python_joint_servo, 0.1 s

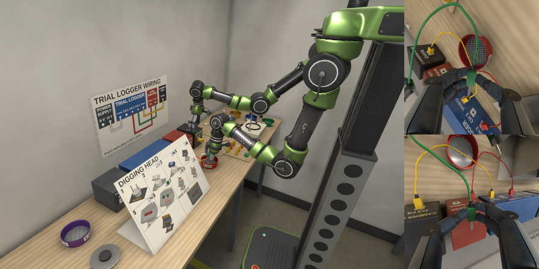R joints -18 39 67 -17 -109 -77, 662 -5 177, 2 40 -92, -2 92 40, 10, tips 0 -14 144, 12 13 146, -12 12 146. L joints -12 1 109 -9 -109 -46, 516 99 110, 41 -41 -81, -41 71 -57, 9, tips 0 13 144, 12 -13 146, -12 -14 146. Torso joints 732. Base. Camera 140 1046 766, 36 -81 -47, -91 -42 4
right.servo_j([-0.321, 0.678, 1.167, -0.295, -1.897, -1.340])
right.gripper.move(0.010)
right.move_thumb(0.000, -0.014, 0.144)
right.move_index(0.012, 0.013, 0.146)
right.move_middle(-0.012, 0.012, 0.146)
left.servo_j([-0.214, 0.018, 1.905, -0.156, -1.898, -0.794])
left.gripper.move(0.009)
left.move_thumb(0.000, 0.013, 0.144)
left.move_index(0.012, -0.013, 0.146)
left.move_middle(-0.012, -0.014, 0.146)
torso.move(0.732)
base.move(0.000, 0.000, 0.000)

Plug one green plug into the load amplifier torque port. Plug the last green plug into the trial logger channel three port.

right.servo_j([-0.304, 0.643, 1.184, -0.238, -1.898, -1.436])
right.gripper.move(0.000)
right.move_thumb(0.000, 0.004, 0.136)
right.move_index(0.012, -0.004, 0.138)
right.move_middle(-0.012, -0.004, 0.139)
left.servo_j([-0.243, 0.136, 1.751, -0.321, -1.904, -1.111])
left.gripper.move(0.000)
left.move_thumb(0.000, -0.012, 0.131)
left.move_index(0.012, 0.012, 0.134)
left.move_middle(-0.012, 0.010, 0.134)
